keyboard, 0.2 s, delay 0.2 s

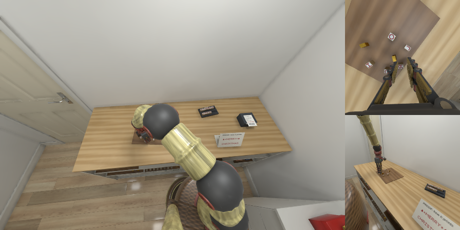R -205 913 364, 1 100 0, 57 -1 -82, 28. Base. Camera 1833, 0 84 55, 100 0 0

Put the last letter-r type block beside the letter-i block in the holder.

-
